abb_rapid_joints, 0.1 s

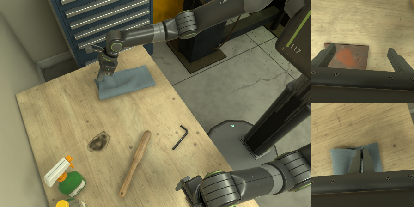R joints 35 35 49 35 -61 -2, 678 -507 53, 48 -5 -88, -21 -98 -6, 4. L joints 46 0 78 6 -112 13, 642 140 172, 16 -5 -99, -1 -100 5, 110. Torso joints 877. Camera 773 162 892, -25 -44 -86, -87 49 0
T_ROB_R: MoveAbsJ [34.8,34.8,49.3,34.9,-60.8,-1.7], vmax, fine, tool0;
T_ROB_R: g_MoveTo 3.6;
T_ROB_L: MoveAbsJ [45.7,0.3,77.6,5.7,-111.5,12.9], vmax, fine, tool0;
T_ROB_L: g_MoveTo 110.0;
Set_torso [876.6];

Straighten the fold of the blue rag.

T_ROB_R: MoveAbsJ [31.2,37.6,54.1,42.6,-58.3,-2.9], vmax, fine, tool0;
T_ROB_R: g_MoveTo 0.0;
T_ROB_L: MoveAbsJ [45.7,0.3,77.4,5.7,-111.4,12.9], vmax, fine, tool0;
